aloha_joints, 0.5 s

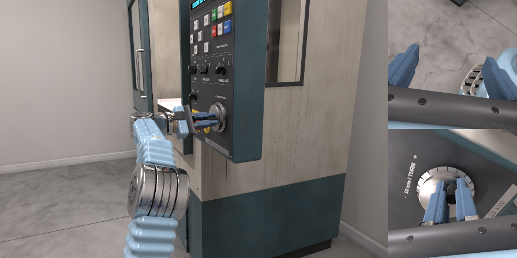R joints -15 9 -16 76 73 -87 141, 463 -553 1071, 0 -100 0, -57 0 -82, 16. L joints -2 -16 -13 89 25 87 108, 377 283 965, 40 -66 -64, -86 -51 -1, 94. Torso joints 255. Camera -277 -220 1227, 92 -34 -22, -35 -94 -2
[-0.036, -0.278, -0.228, 1.546, 0.431, 1.513, 1.878, 1.00, -0.255, 0.163, -0.278, 1.321, 1.269, -1.524, 2.457, 0.17, 0.255]

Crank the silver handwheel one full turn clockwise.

[-0.036, -0.279, -0.228, 1.546, 0.430, 1.513, 1.878, 1.00, -0.258, 0.162, -0.277, 1.337, 1.267, -1.532, 2.466, 0.59, 0.255]
